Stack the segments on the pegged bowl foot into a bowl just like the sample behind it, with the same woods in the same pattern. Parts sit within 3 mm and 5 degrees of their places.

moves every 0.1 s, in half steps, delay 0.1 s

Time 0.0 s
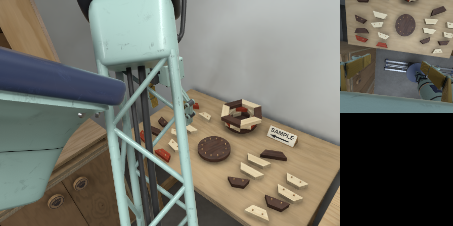C537 R482644442500600500571500429176e486509336

hold
B500502500
B500509500
B500518500
B500528500
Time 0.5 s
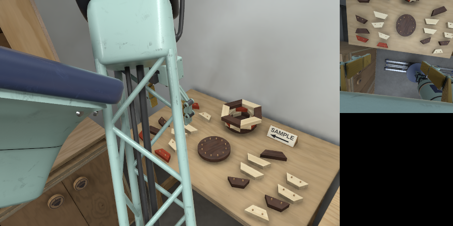C537 R480644445500600500571501429176e484509338

B500536500
B500544500
B500550501
B500556501
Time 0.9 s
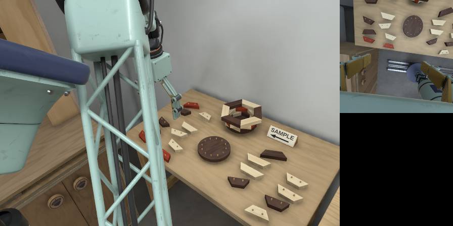C537 R467644457500600500571501429176e471509350

B500561501
B501565500
B501567500
B500569500
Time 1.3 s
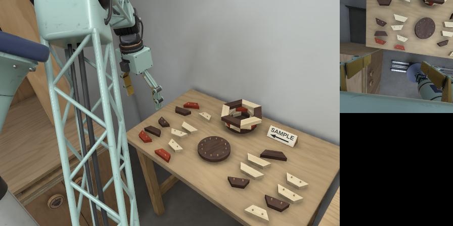C537 R448644476500600500571500430176e453509369

B500569501
B500567501
B500564500
B501559500
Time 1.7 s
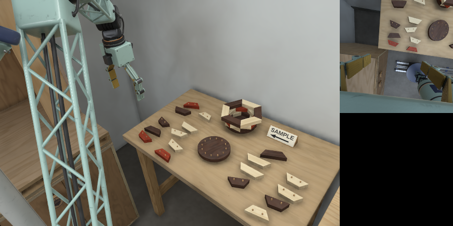C537 R428644496500600500571500430176e432509389

B501555500
B500549501
B500542500
B500534500
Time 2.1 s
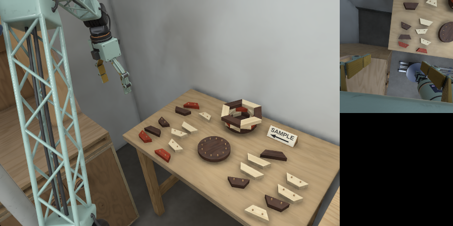C537 R413644511500600500571500430176e417509404

B500525500
B500516501
B500507500
hold
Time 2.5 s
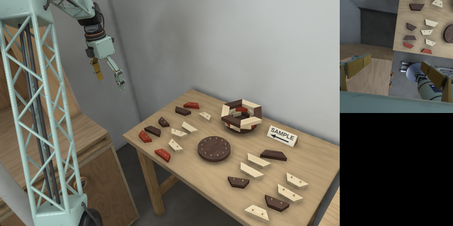C537 R407644516500600500571500430176e412509410

hold
hold
hold
hold
R519522508500490500460
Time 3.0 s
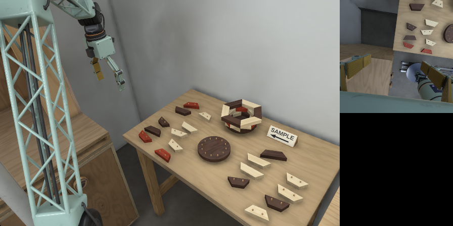C537 R408644516500600500571500430176e412509409

R541548515500478500460
R562578524500462500460
R571590527500448500460
R578598529500442500460
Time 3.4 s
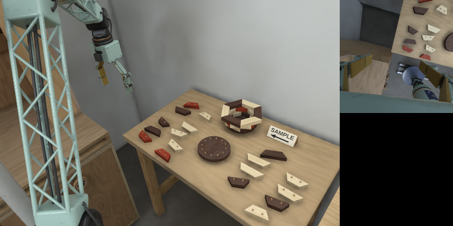C537 R417655519500600499584500446154e417514419

R580602530502442499460
R577602527504442499460
R577600527504442499460
R578602529503442497460
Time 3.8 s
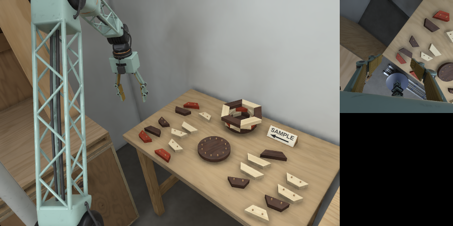C537 R433677525499600499599501486097e426525432

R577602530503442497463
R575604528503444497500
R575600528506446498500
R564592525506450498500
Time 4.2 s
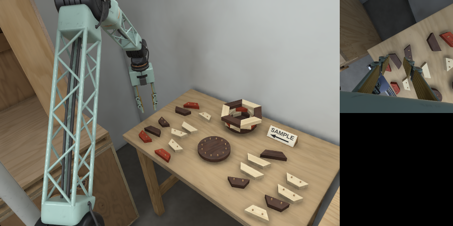C537 R449698531499600498596502527052e436539446

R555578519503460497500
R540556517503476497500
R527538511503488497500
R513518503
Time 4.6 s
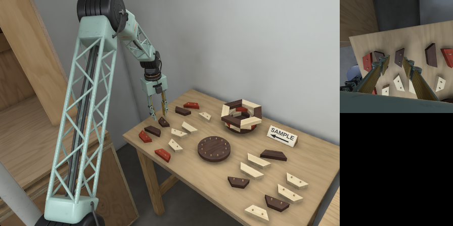C537 R459713535499600498587502550052e442548453

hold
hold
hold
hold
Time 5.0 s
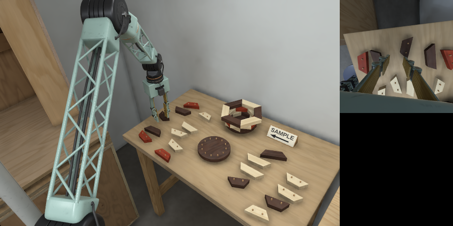C537 R460714535500600499586501551052e442548453

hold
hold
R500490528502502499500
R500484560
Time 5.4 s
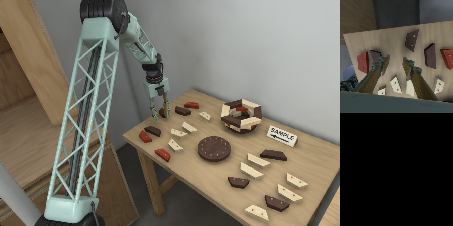C537 R460714535500600500586500551052e442548453

R500490578
R501504580500502500500
R501512564
R500514544
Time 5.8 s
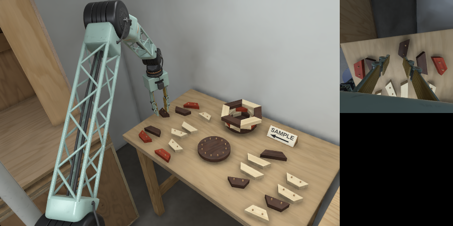C537 R460713551500600499587501549052e442558460

R499510521
hold
hold
hold
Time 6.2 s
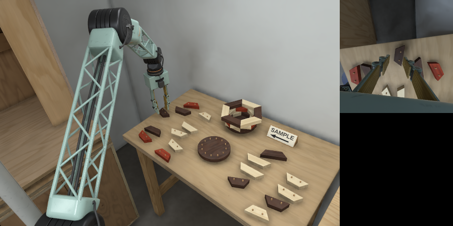C537 R460714555500600500587500549052e442560462

R501504514
R500510526
R499524521
R499534508
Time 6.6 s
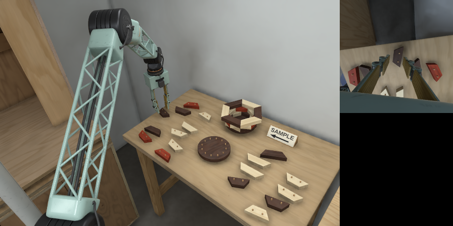C537 R460716558500600500587500549052e442564464

R501536502
R500530500
R500520500
R500510500
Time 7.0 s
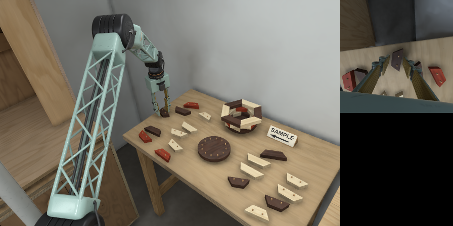C537 R460722559500600500587500549052e442567466

R500504500
hold
hold
R500500500500502500475
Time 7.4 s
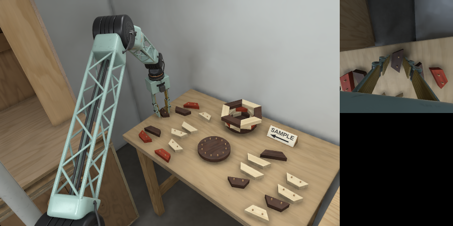C537 R460723559500600500587500549052e442567466

hold
R500500500500500500500
hold
hold
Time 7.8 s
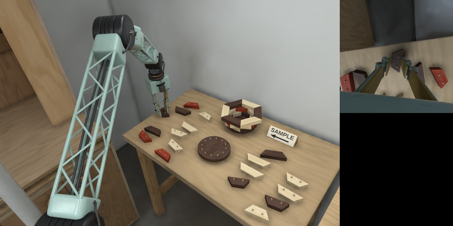C537 R460723559500600500587500549036e442567466

hold
R500474500
R503450495500504500500
R521440462500520500500
R541454430500540500500
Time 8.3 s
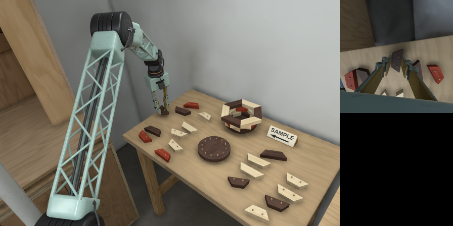C537 R461716556501600501590499544036e442561462

R550466412498556501500
R551474411498564501500
R549484415496570501500
R551484414496572501500
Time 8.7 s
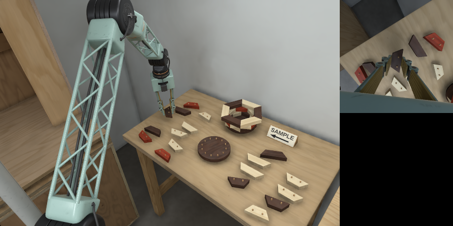C537 R472710538500600502600500500036e448547450

R550486412496570501500
R550488412496570501500
R549490415496570501500
R549492415496570501500
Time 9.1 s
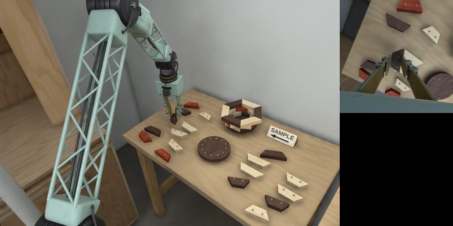C537 R482707519500600502587501451036e455538440

R548492414494570499500
R551494414496570498500
R549496415497570500500
R551498414497570500500
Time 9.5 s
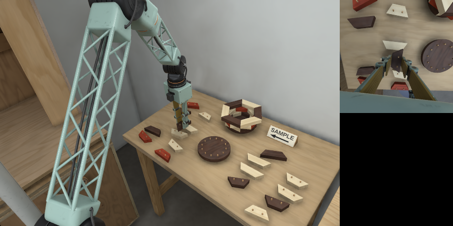C537 R492706501500600501551501414036e461531431

R550498412496570501500
R549500415496570501500
R549504415497570500500
R548504414497570500500
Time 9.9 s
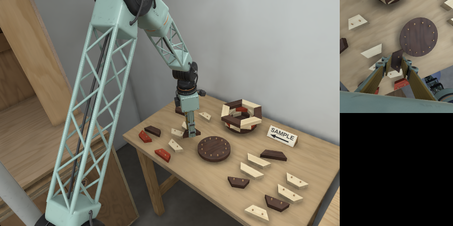C537 R502706483500600501502501400036e468527421

R548506414496570498500
R549508415496568498500
R544508425497560500500
R537508435497550500500
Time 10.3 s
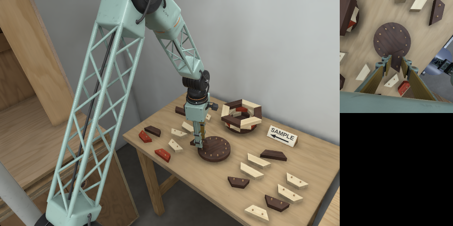C537 R512708466499600501454501411036e475524413

R529512450496530498500
R520512465496512498500
R512508483
hold
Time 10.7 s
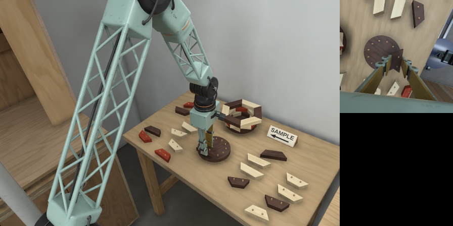C537 R517710458499600500442500419036e479524410

hold
hold
R500510500
R502520499
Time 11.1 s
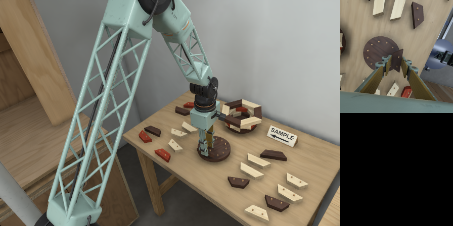C537 R517710458500600499442499418036e480525411

R503524500
R502518499
R500516500
R500516500
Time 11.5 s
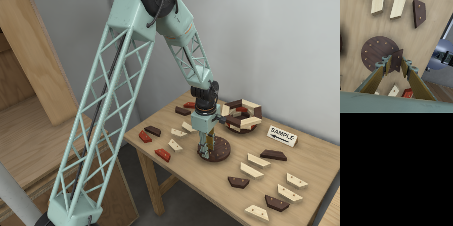C537 R517715458500600499442499418036e482527413

R500510500
hold
hold
R500506500500502500516
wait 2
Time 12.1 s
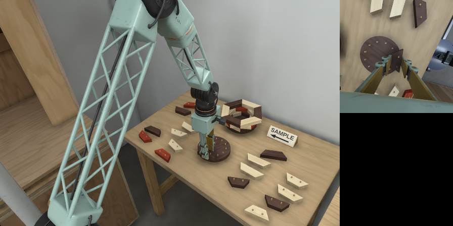C537 R517715458500600499442499419036e482528413

hold
hold
hold
R500482500
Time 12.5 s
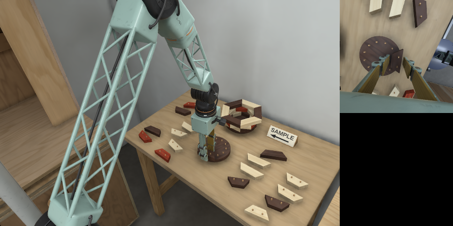C537 R517716458500600499442499419053e482528414

R500452500
R511434478
R530444442500498500500
R545464411
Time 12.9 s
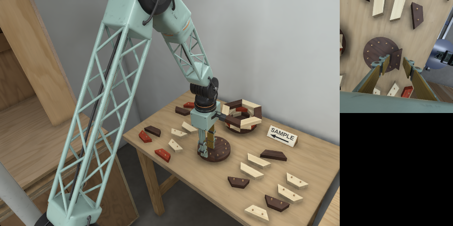C537 R519707455501600500442500419053e479521405

R552476397
R554486396498498501500
R556498394
R554508393497498500500
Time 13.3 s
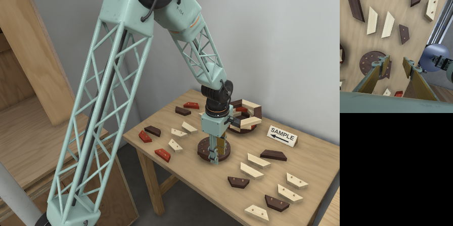C537 R529702434500600501443501418053e486516390

R556512394
R556514394496498498500
R556520394
R556524394
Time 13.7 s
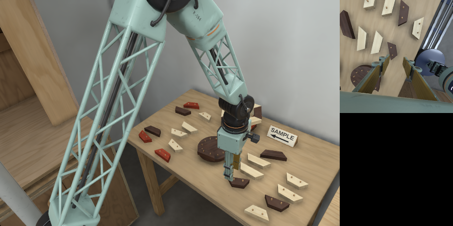C537 R541705412499600502444501417053e495517378

R553528394496498498500
R549530402
R544532415
R532528435
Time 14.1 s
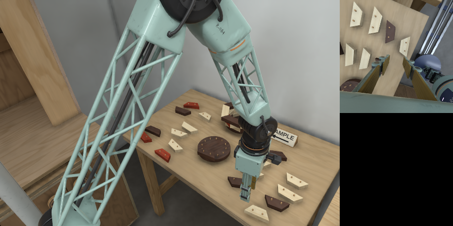C537 R551710391499600502445501416053e506520367

R521524457
R512516474
hold
R500502497
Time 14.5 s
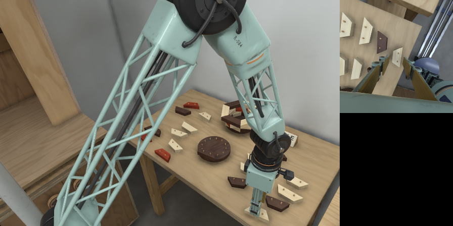C537 R555714383499600501445500416053e510522365

hold
hold
hold
R502520499
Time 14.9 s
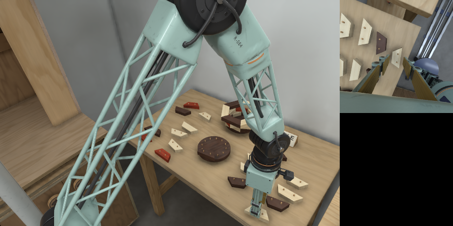C537 R555714383500600500445500416053e510522365

R503540500
R503544500
R500532500
R499518498
